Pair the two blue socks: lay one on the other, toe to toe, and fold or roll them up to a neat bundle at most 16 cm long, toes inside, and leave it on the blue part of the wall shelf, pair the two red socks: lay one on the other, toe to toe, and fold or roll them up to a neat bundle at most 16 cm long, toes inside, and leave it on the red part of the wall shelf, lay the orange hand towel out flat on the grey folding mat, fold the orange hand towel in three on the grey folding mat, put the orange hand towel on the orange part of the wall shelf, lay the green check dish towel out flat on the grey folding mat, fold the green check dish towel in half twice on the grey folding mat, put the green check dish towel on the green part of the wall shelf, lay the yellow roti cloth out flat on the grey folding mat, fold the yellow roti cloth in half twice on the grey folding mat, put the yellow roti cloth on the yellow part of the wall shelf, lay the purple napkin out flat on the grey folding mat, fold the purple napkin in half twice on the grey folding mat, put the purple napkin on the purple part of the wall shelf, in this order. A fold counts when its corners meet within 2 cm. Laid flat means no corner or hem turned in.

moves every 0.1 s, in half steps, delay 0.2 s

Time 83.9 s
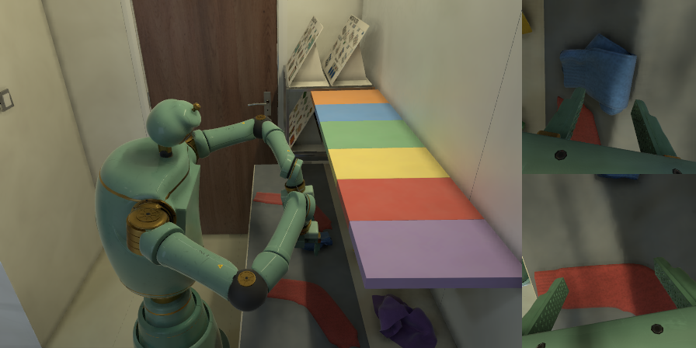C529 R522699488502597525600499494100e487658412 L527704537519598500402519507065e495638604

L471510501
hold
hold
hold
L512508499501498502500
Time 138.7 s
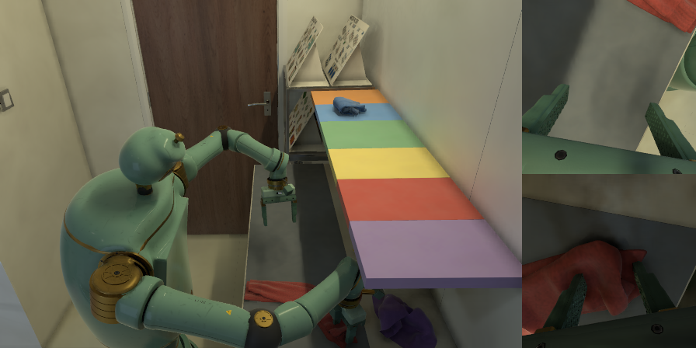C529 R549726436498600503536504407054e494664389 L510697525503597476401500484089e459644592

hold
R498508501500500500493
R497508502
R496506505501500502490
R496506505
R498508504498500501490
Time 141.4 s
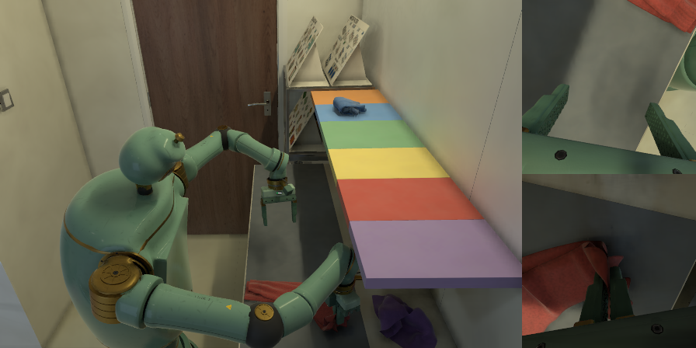C529 R546718441502600499541499409005e495659389 L510697525503597476401500484089e459644592

R484474516499486496500
R488484511
R495496503500496500500
hold
hold
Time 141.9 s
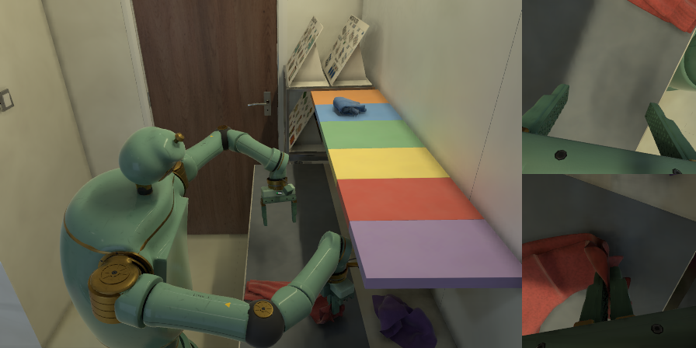C529 R543713444505600499549497413005e495657388 L510697525503597476401500484089e459644592

hold
R490488507499492498500
R483478514498486497500
R478476518497482495500
R475478520498480494500
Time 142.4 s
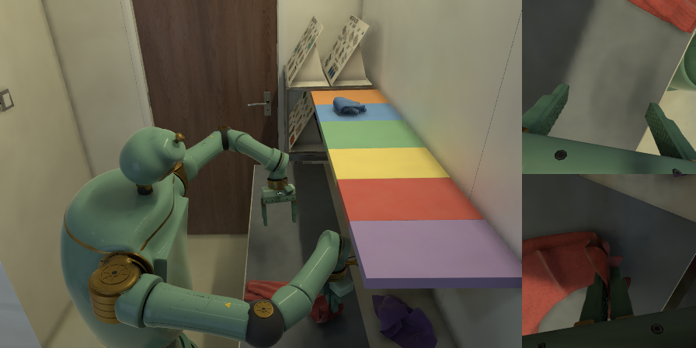C529 R542711445506600498554495416005e495656388 L510697525503597476401499484089e459644592

R474482521498480494500
R472484523497478495500
R470486527497478495500
R468488528497478492500
R465492530496476491500
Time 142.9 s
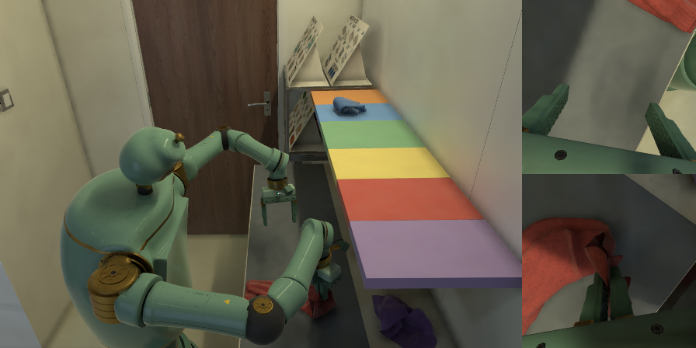C529 R535706451512599498569490429005e496653388 L510697525503597476401499484089e459644592

R463494531494476492500
R463494531493476490500
R466496532495476489500
R466502532495476489500
R465508530492476489500
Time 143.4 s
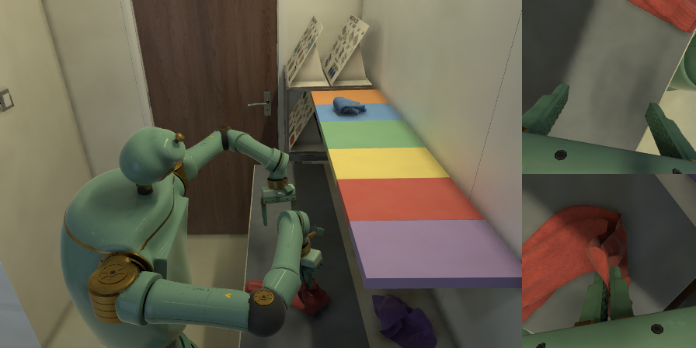C529 R525704460523597497582479447005e496652391 L510697525503597476401499484089e459644592

R467514529492478489500
R467518529493480487500
R469524525492480486500
R472526523491480487500
R478528521491482487500
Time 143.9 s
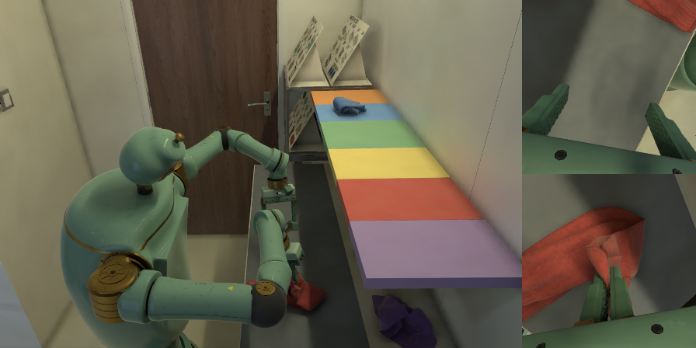C529 R516709468535593496588465466005e497654398 L510697525503597476401499484089e459644592

R483530514493486487500
R485532510496490491500
R489534508495492494500
R492534506495492494500
R495528506497492495500e496528508
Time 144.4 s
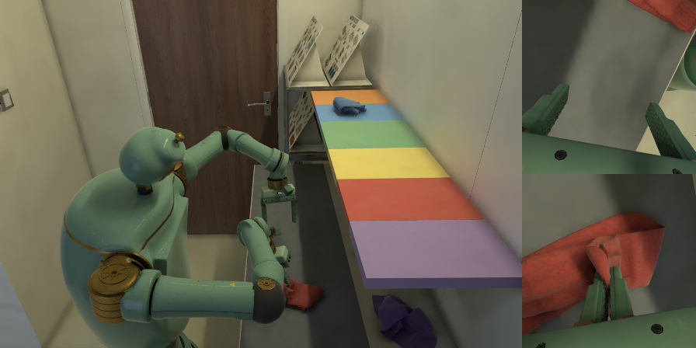C529 R512718472545589494587455480005e497659404 L510697525503597476401500484089e459644592

R495518503
hold
hold
hold
hold
R492492503500500500521
